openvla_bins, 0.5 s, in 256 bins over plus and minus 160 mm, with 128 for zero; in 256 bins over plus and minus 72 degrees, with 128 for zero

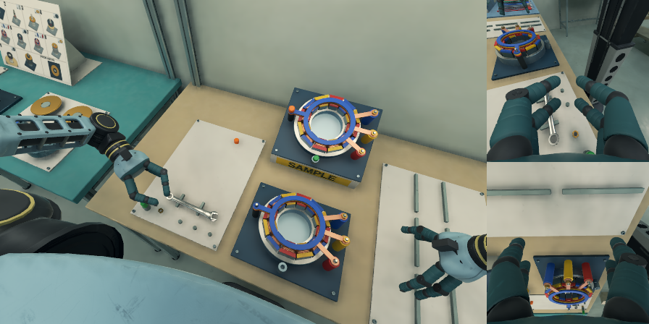R 381 220 508, -24 45 86, -38 77 -51, 112, tips 19 -66 132, 19 66 131, -19 66 131, -19 -66 131. L -211 85 573, 66 75 2, -68 61 -41, 20, tips 19 18 131, 19 -18 131, -19 -18 131, -19 18 131. Base. Camera 1532, 0 -55 -83

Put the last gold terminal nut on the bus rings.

128 128 128 128 128 128 255 128 128 128 128 128 128 128 128 128 128 128 128 112 139 151 125 121 109 46 128 128 128 128 128 128 128 128 128 128 128 128 128 128 128
